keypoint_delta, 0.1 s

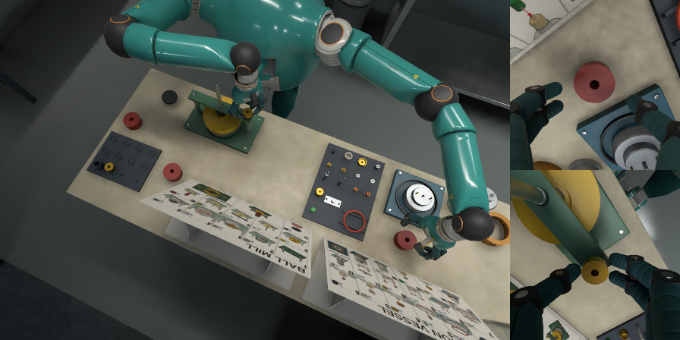R -22 769 467, 0 100 1, 84 0 54, 32, tips 0 -25 146, 12 24 147, -12 24 147. L 466 852 101, 0 100 0, -51 0 86, 73, tips 0 45 145, 12 -45 146, -12 -45 146. Base. Camera 917, 0 94 34, 100 0 0

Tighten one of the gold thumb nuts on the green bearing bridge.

R500500500512500493488500507t500500500i500499500m500500500 L500500500498500504502500496t500500500i500500500m500500500 B500500500
